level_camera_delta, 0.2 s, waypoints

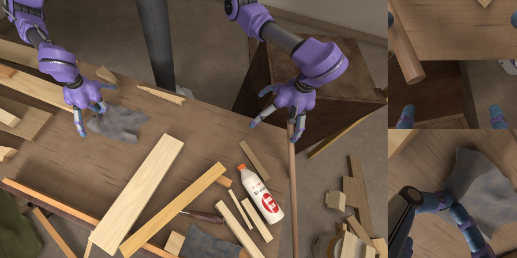R -392 682 406, 0 100 -1, 95 0 -31, 0, tips 0 -12 176, 128 0 172, 0 7 173, -117 0 177. L 341 607 350, 0 100 0, -92 0 -39, 195, tips 0 110 179, 110 0 179, 0 -110 179, -110 0 179. Camera 1500, 3 90 43, 100 -3 0

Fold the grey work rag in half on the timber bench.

R531488490500500500500t500518488i500500500m500477483r501500500 L500500500500500500500
